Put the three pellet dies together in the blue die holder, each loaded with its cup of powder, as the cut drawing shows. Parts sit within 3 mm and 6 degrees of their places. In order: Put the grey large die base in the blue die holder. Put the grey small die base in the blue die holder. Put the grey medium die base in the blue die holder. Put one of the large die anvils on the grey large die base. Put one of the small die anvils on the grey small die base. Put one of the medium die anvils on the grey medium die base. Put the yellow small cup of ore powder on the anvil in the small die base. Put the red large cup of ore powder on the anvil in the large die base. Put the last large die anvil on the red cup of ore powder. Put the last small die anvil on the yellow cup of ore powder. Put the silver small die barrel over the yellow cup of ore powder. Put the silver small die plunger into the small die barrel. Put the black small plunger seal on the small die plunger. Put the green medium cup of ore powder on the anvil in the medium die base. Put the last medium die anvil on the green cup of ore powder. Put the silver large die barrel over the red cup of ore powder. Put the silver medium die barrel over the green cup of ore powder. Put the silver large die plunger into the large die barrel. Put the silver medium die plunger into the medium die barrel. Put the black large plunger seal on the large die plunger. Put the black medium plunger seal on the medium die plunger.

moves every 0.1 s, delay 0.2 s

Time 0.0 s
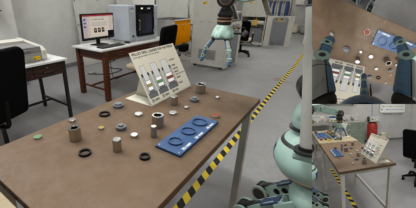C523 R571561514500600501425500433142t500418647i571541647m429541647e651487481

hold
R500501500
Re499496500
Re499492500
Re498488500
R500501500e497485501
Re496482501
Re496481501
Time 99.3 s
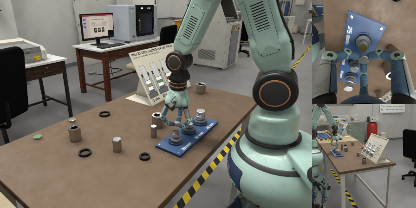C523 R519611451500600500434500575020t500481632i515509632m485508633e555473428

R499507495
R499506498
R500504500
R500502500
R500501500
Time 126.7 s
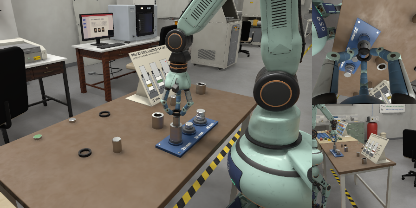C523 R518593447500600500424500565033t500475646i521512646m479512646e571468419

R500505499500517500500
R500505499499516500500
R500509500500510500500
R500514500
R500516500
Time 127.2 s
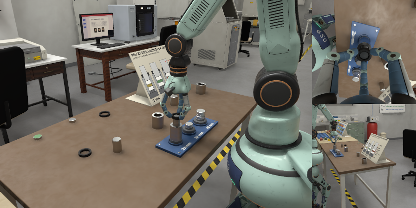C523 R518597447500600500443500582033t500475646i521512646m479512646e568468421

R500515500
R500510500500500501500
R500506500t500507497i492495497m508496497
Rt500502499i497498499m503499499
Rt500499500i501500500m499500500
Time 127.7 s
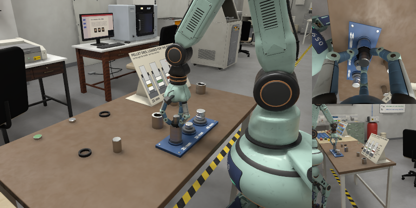C523 R518604447500600500444500583033t500475646i521512646m479512646e562470423

Rt500497500i503502500m497501500
Rt500495500i504502500m496502500
Rt500491500i507504500m493504500
Rt500494500i505503500
Rm497503501
Rm499501501
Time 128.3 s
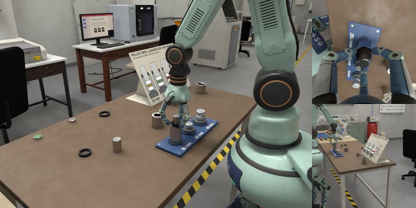C523 R518604447500600500444500583041t500471646i525514646m475514646e561470424

Ri500500501
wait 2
Rt500497502i502501501m498501501
Rt500486504i512507503m488507503
Rt500469504i527516503m473516503
Rt500464500i534520500m466520500
Rt500470497i530517497m470517497
Rt500483497i518510496m482510496
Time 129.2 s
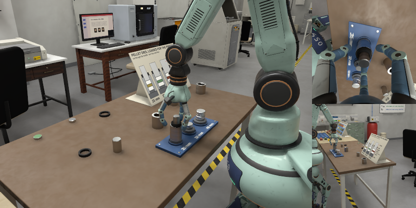C523 R518604447500600500444500583068t500457649i536521649m464521649e561470424

Rt500489497
hold
hold
Rt500501500
R500497500t500501501
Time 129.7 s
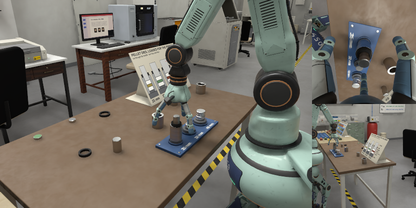C523 R518604447500600500444500583142t500418647i570541647m429541647e561470424

R500490500
R500482500500501500500
R500475500500502500500
R500474500t500512500i490494500m510494500
R500478500500501500500
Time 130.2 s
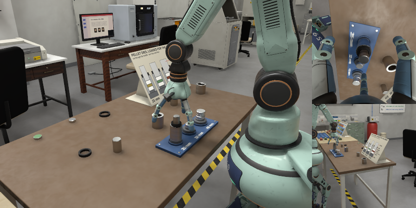C523 R518600447499600500444500583142t500418647i571541647m429541647e565469422

R500486500t500509499i491495499m509495499
R500495500499501499500t500506499i492495499m508495499
Rt500506499i491495499m509495499
R499500500500500500500t500506500i490494500m510494500
Rt500506500i489494500m511494500
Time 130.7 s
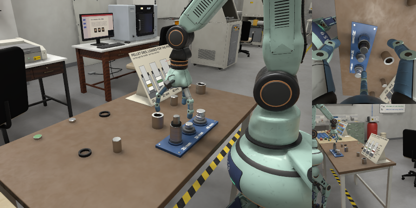C523 R518590447500600500446500584120t500431647i558534647m442534647e573467418

Rt500507500i489494500m511494500
Rt500508500i489494500m511494500
Rt500508500i489494496m511494496 B498499501
Rt500509500i490494492m510494492 B495497503
Rt500509500i488493487m512493487 B490495505
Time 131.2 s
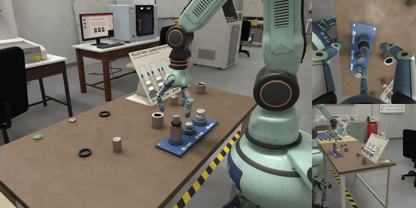C523 R518590447500600500446500584088t500442647i542524646m457525646e573467418

R502500501t500509499i496498494m504498494 B485493507
Rt500512493i497498494m504498494 B480491510
Rt500512489i498499497m502499497 B476489512
Rt500512488 B472487514
Rt500507497i496498498m503498498 B468485516
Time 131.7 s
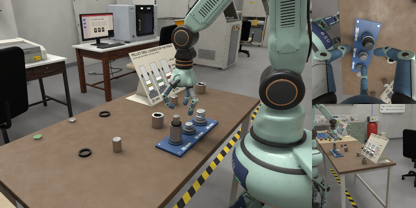C523 R523591448500600500445500583059t500455646i529517636m471517636e580467421

Rt500497504i499500500m501500500 B464483518
Rt500499501 B460481520
Rt500502496i500499500m500499500 B457479522
Rt500504496i497498498m504498498 B454477524
Rt500502497i501500500m499500500 B450475526
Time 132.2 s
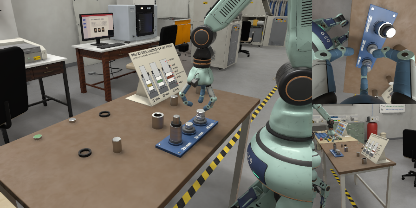C523 R538591452500600500440500580047t500465639i526515632m474515632e598467429

B447474527
B445473528
Rt500500499 B443472530
B440471531
B438469532
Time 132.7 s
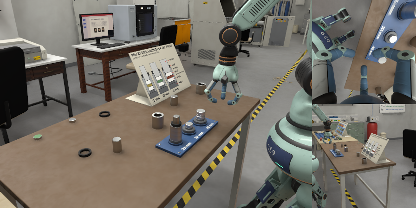C523 R565591462500600500432500573045t500469633i527515632m473515632e625467444

B437469532
B436468533
B436468533
B435468534
B434467534
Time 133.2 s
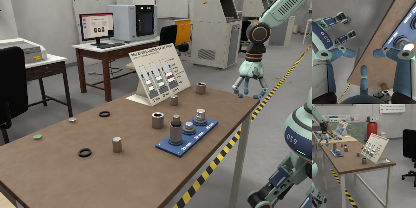C523 R595591476500600500423500564046t500469632i527515632m473515632e656467466

B434467534
B434467534
B435468534
B436468533
B438469532
